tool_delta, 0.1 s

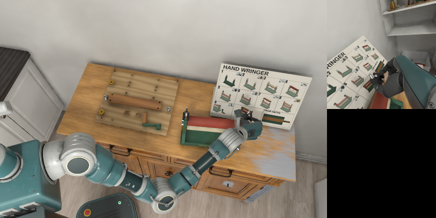R 353 1014 507, 9 65 76, 99 -1 -11, 13, tips 15 27 124, 15 65 125, 6 45 63, -10 43 56, -22 42 51. Base. Camera 1256, -2 88 48, 100 2 0

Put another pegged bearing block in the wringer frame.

R502499500500500500487t502521493i503480493m500500500r500499500l501499501 B500500500
